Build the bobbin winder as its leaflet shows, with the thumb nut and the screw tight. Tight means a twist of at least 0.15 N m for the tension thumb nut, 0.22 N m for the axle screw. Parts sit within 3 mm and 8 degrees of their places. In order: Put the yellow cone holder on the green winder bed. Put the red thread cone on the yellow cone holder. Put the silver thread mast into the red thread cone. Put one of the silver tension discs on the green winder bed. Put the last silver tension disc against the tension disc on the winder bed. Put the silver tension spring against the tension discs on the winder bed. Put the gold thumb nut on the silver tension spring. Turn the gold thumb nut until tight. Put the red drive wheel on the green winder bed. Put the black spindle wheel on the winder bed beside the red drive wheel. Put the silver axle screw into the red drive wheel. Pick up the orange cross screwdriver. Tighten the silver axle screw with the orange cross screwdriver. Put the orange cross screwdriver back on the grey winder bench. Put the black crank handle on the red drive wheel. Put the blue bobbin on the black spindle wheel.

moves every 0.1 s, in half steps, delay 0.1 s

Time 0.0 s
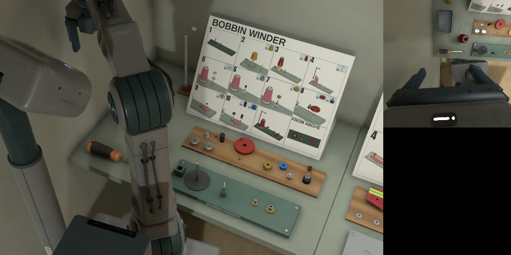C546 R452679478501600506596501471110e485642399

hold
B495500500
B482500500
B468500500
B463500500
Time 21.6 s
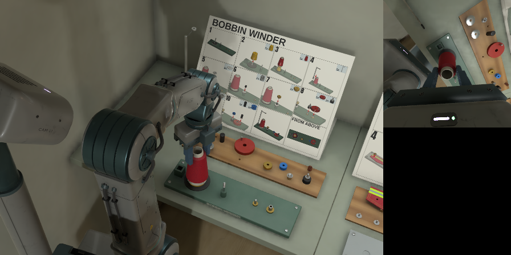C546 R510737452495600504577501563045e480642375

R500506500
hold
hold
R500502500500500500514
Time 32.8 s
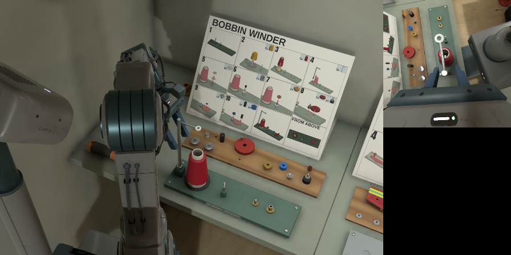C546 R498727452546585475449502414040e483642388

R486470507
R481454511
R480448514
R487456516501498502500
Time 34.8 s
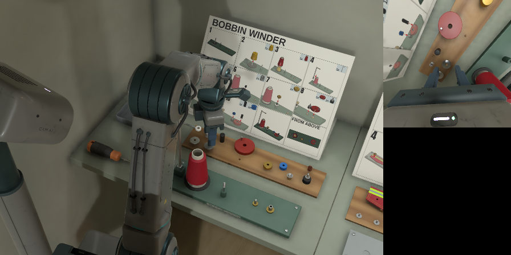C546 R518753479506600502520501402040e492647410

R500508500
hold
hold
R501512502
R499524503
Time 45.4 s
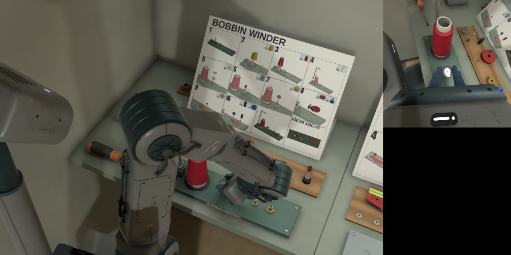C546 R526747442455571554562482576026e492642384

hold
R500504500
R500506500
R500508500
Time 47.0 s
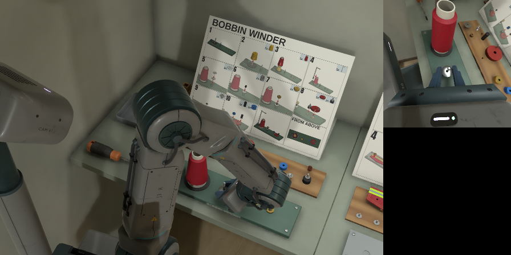C546 R526755442455571554562482576026e496643392

hold
R500500500498498501515
hold
R502500499500500500500
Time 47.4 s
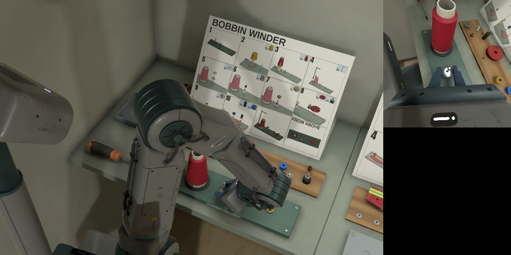C546 R526755442455571553562482576041e496643392

hold
hold
R504490495
R510476486
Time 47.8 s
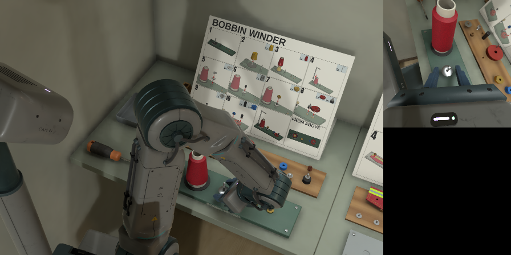C546 R526754442455571554562482576041e496643391

R517458476
R521442474
R516438491496498498500
R505448521492498496500
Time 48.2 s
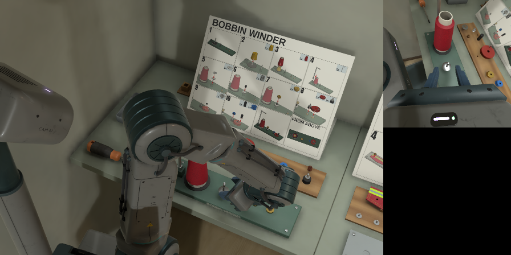C546 R530744437455572553562482576041e491642381

R495468559482496488500
R490484592472494480500
R484496611467492474500
R476504616466490472500
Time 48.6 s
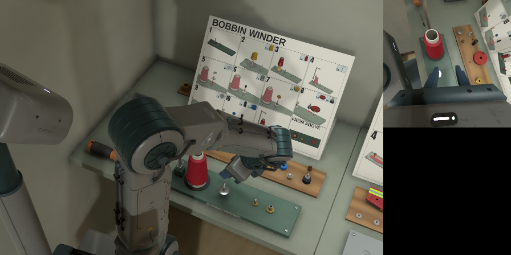C546 R528740454463585538557488581041e489642382

R461506612467490469500
R446508608467490469500
R434510599468488468500
R431514586471488469500
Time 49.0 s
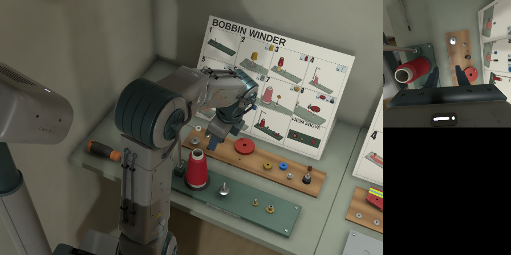C546 R517742476481597514548497588041e489643397

R439528571479490476500
R453548552487494485500
R473556531493498493500
R485548513
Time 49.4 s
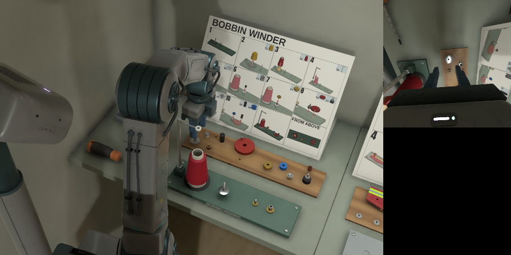C546 R507750487494600501543501590041e486647412

R493530505
R498514501
R500504500
hold
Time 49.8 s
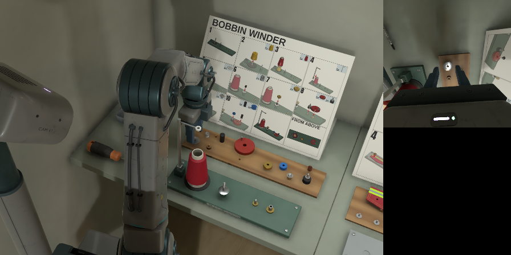C546 R506755488494600501544502590041e486648414

hold
R501510502502500499503
R502520503
R501528502500498500496
R501526502
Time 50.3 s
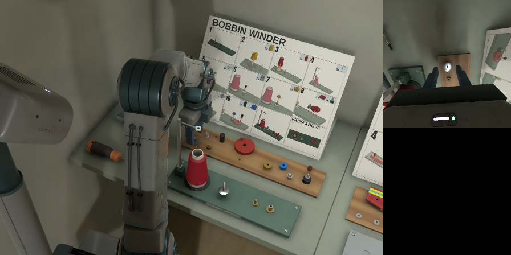C546 R506757488494600502543501590044e486649416

R501518502500500500500
hold
R500502500
hold
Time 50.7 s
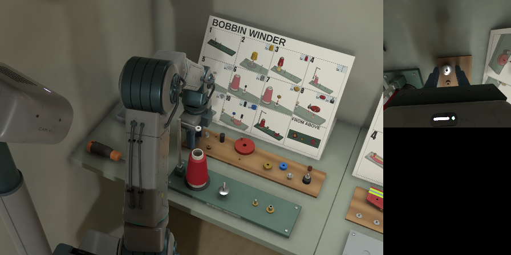C546 R506760489494600502543501590040e486649418

hold
R500500500500500500482
hold
hold
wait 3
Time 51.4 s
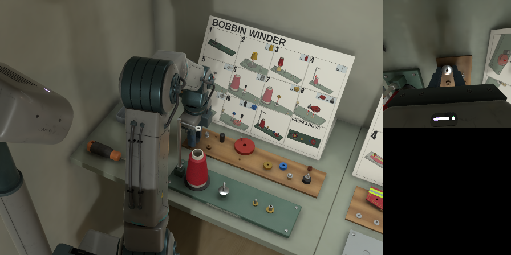C546 R506760489494600502543501590027e486649418

R500494500
R500482500500500500493
R502464499
R504444495500500500504
R511436488
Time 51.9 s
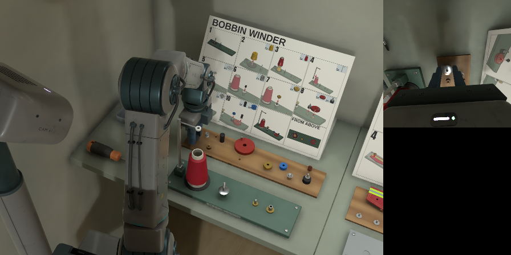C546 R506757489494600502543501590027e486648416

R521438478
R536454463
R551474448
R565490429
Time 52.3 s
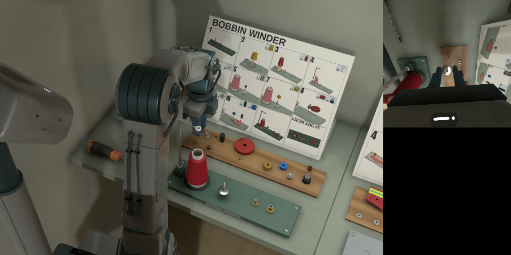C546 R511744483494600502543501590027e487645404

R572496411
R564496395
R548494387
R531496389
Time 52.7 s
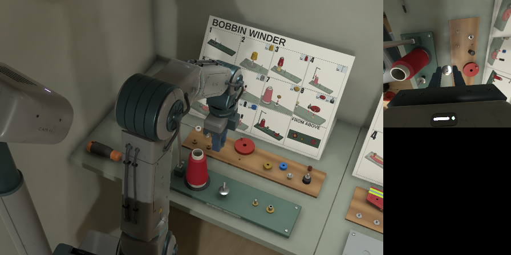C546 R525743464494600502543500590027e488642390

R518498395
R508502412
R500508432
R493516458
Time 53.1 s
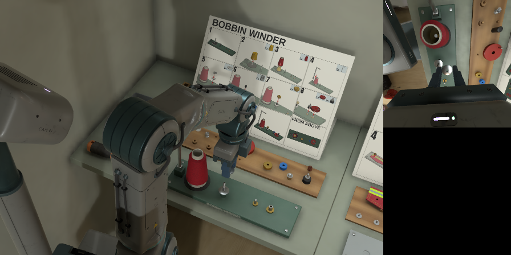C546 R529743446494600502543500590027e487642378

R490520482
R491516497
hold
R497502502
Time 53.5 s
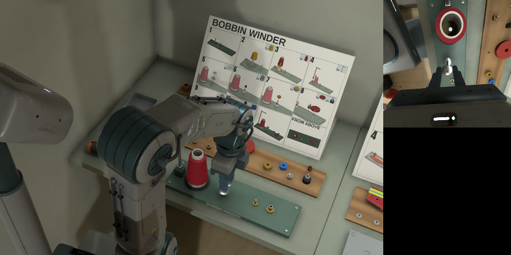C546 R527746441494600502543501590027e486642375

hold
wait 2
R500500500500500500490
R498500501
R497502502
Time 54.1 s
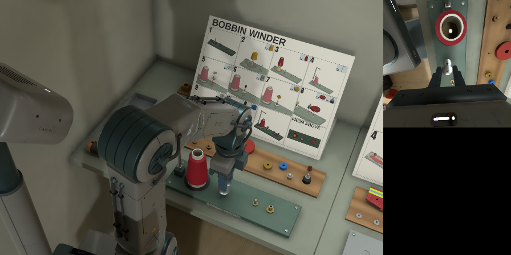C546 R527747441494600502543501590027e486642375

R496502505
R498504504
R497504502
R497504499
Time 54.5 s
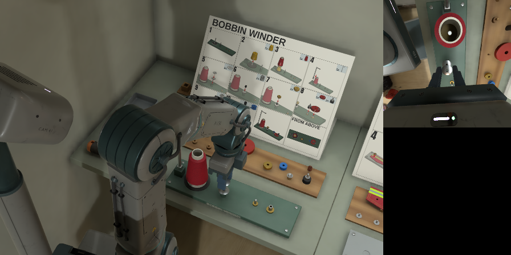C546 R526747442494600502543501590027e486642376

R500504500
R501504502
R501504502
R500504500
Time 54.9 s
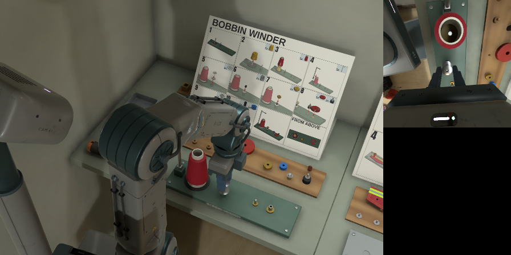C546 R526748442494600502543501590027e486642376

R500508500
R500510500
R500510500
R500510500
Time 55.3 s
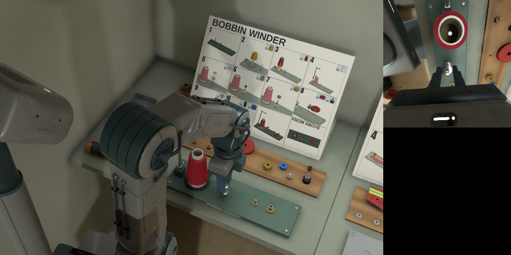C546 R526750442494600502543501590027e486642377

R500510500
R500510500
R500512500
R500512500
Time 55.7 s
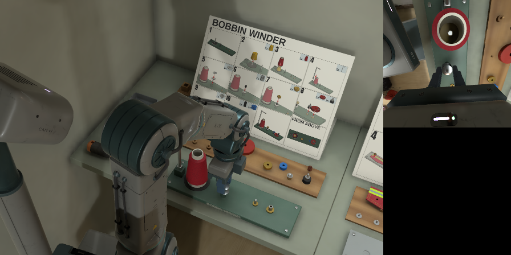C546 R526752442494600502543501590027e487642379

R500512500
R500510500
hold
hold
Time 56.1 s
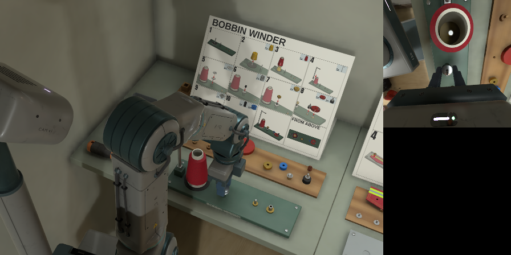C546 R526754441494600502543501590027e487642380

hold
R501500502500500500514
R501500502500500500511
hold
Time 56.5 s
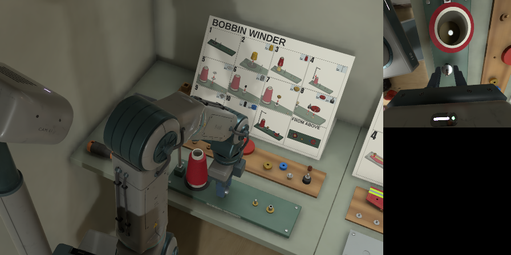C546 R526754442494600502543501590039e487642381

hold
R500492500
R500476500
R501458502
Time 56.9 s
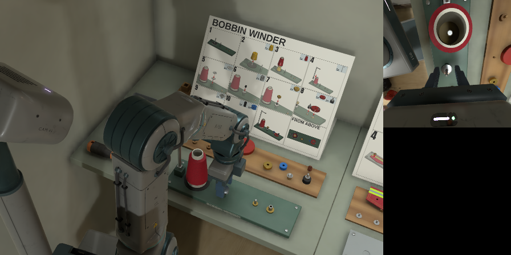C546 R526752442494600502543501590038e487642379

R502446506
R504450527
R508462558
R511478590
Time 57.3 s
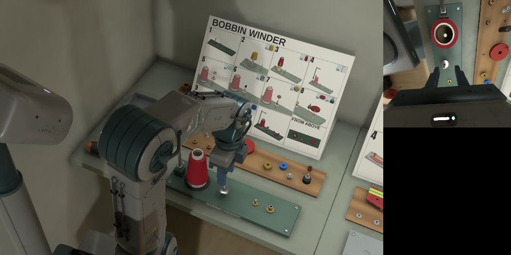C546 R527742447494600502543501590038e486642378

R509492612
R499500625
R483502631
R465504626e499520598
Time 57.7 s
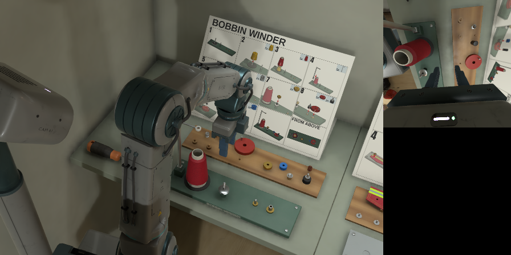C546 R526741472494600501543501590038e490644399

R450506614
R448518597
R458536573
R474550547
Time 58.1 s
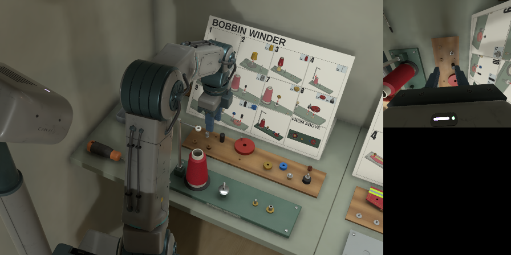C546 R517745492494600501543501590038e488648415

R487548523
R496534508
R500518500
R500508500
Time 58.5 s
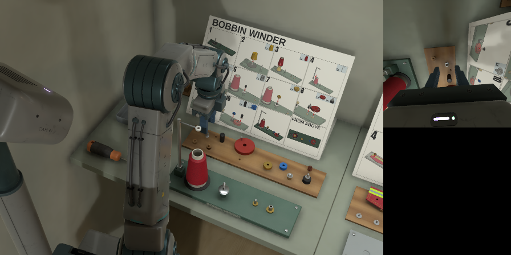C546 R515753495494600502543501590038e488650420

hold
hold
hold
R502512499500502500487
R503526501
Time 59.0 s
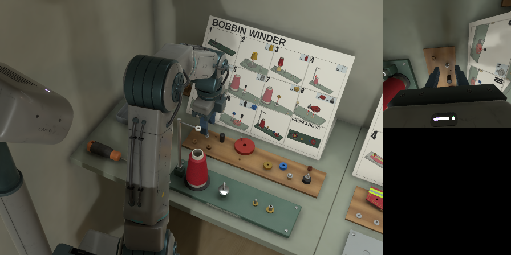C546 R515754495494600502543501590027e488651421

R503536501
R501534502
R500524500
R500512500
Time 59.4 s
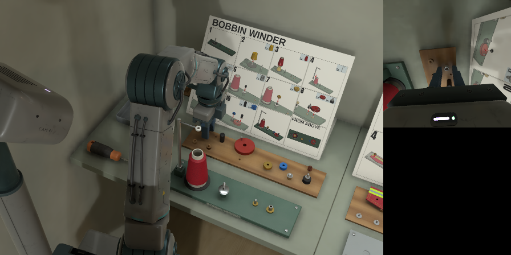C546 R515760495494600502544501590025e488652424

hold
hold
hold
R500498500500500500483
hold
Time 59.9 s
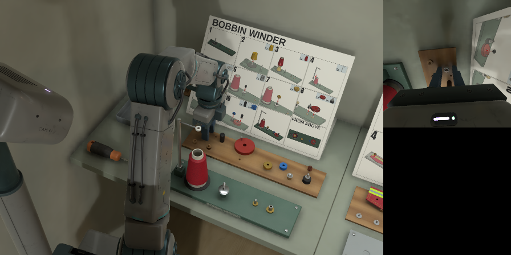C546 R515761495494600502544501590014e488652424

hold
hold
R500494500
R500482500500500500496
R502460496
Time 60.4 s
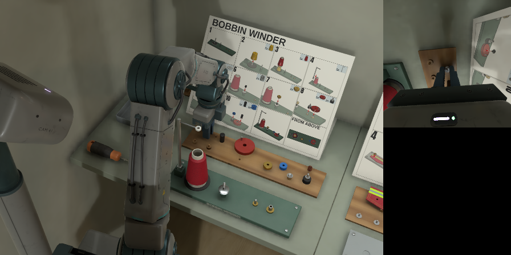C546 R515760495494600502544501590011e488652424

R506440491
R515432473
R531436450
R543450422
